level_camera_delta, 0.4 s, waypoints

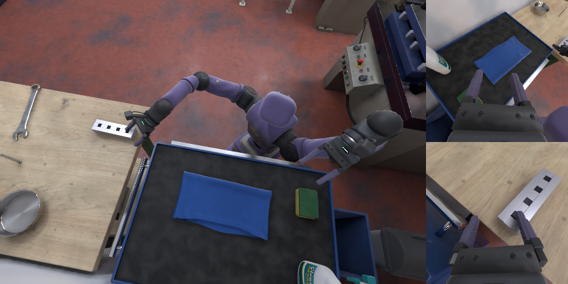R -285 726 349, -73 53 -42, -55 -11 82, 68. L 273 456 137, -71 55 -44, -53 0 85, 50. Camera 769, 5 91 41, 100 -5 0

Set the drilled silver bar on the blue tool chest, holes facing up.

R520502530501518486500 L499501499500500500500
